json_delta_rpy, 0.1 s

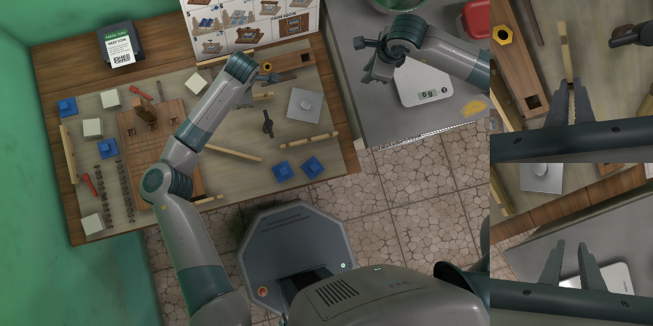R 594 -293 164, 0 0 -100, 84 -54 0, 24. L 663 65 64, 1 0 -100, -99 16 -1, 9. Base. Camera 358 155 1199, 9 -3 -100, -30 -95 0

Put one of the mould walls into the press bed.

{"left": {"position": {"x": -1.1, "y": 22.2, "z": 5.0}, "rotation": {"roll": 0.0, "pitch": 0.0, "yaw": -7.4}, "grip": 0.00}}
